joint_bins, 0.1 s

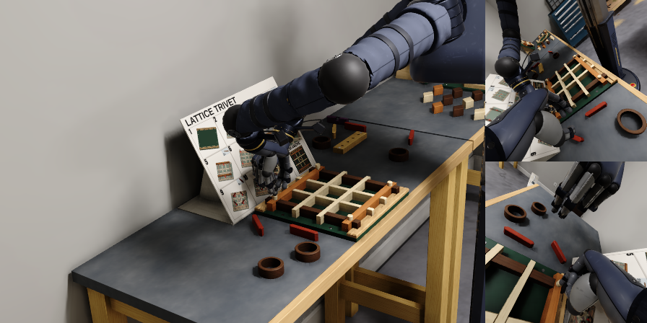R joints 46 1 -81 74 39 -47 11, 457 175 61, 1 1 -100, 46 89 2, 0, tips 21 44 80, 18 44 123, 6 43 74, -10 41 66, -23 39 60. L joints 73 66 -101 92 122 -65 -101, 412 307 143, 0 0 -100, 37 93 0, 23, tips 15 -28 124, 24 -66 126, 6 -66 126, -10 -40 66, -21 -39 59. Torso joints 885. Base. Camera -2 1783 866, 29 -87 -39, -95 -29 -6

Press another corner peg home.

128 128 128 128 128 128 128 0 128 128 128 128 128 128 128 128 128 128 128 128 128 128 128 128 128 128 128 128 128 128 63 128 128 128 128 128 128 128 128 128 128 128 128 128 128 128 128 128 128 128
